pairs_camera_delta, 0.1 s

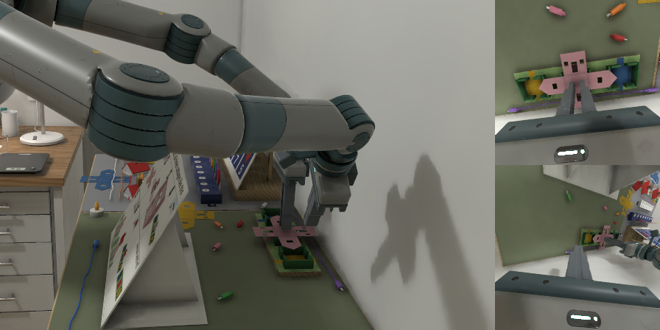R 118 98 1105, -11 61 78, -8 -79 61, 0. L 92 140 1459, -5 95 29, -14 -30 94, 13. Base. Camera 1412, 5 -95 -29

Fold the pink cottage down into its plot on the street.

R: position x=+0 y=+0 z=+0 | L: position x=+1 y=+0 z=+0 rotation rx=-0.4 ry=+0.0 rz=-0.1 grip=-3 | base forward=+0 left=+0 turn_left=+0.0
